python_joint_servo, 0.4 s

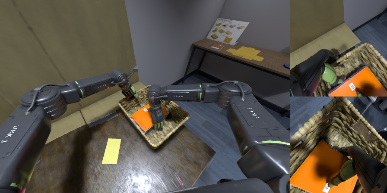R joints 79 30 -99 96 -95 84 36, 450 -118 792, 40 24 -89, -76 -46 -46, 96, tips 15 -13 123, 21 107 123, 4 108 125, -12 108 122, -28 104 102. L joints 84 12 -98 63 -96 58 -95, 592 -23 844, -28 -51 -82, -83 -30 47, 50, tips 15 -15 124, 21 -79 125, 4 -81 126, -13 -80 121, -28 -82 109. Torso joints 384. Base. Head -8 46. Camera 103 -12 1354, 69 -10 -72, -14 -99 0
right.servo_j([1.387, 0.523, -1.734, 1.682, -1.666, 1.469, 0.636])
right.gripper.move(0.096)
right.move_thumb(0.015, -0.013, 0.123)
right.move_index(0.021, 0.107, 0.123)
right.move_middle(0.004, 0.108, 0.125)
right.move_ring(-0.012, 0.108, 0.122)
right.move_little(-0.028, 0.104, 0.102)
left.servo_j([1.462, 0.217, -1.709, 1.095, -1.681, 1.015, -1.663])
left.gripper.move(0.050)
left.move_thumb(0.015, -0.015, 0.124)
left.move_index(0.021, -0.079, 0.125)
left.move_middle(0.004, -0.081, 0.126)
left.move_ring(-0.013, -0.080, 0.121)
left.move_little(-0.028, -0.082, 0.109)
torso.move(0.384)
base.move(0.000, 0.000, 0.000)
head.move(-0.139, 0.801)

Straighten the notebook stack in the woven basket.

right.servo_j([1.388, 0.432, -1.717, 1.527, -1.648, 1.476, 0.569])
right.move_index(0.021, 0.105, 0.124)
right.move_middle(0.004, 0.105, 0.126)
right.move_ring(-0.012, 0.106, 0.122)
right.move_little(-0.028, 0.104, 0.103)
left.servo_j([1.462, 0.218, -1.709, 1.097, -1.680, 1.016, -1.662])
left.move_thumb(0.015, -0.014, 0.124)
left.move_index(0.021, -0.080, 0.125)
left.move_middle(0.005, -0.078, 0.125)
left.move_little(-0.028, -0.083, 0.109)
head.move(-0.137, 0.801)
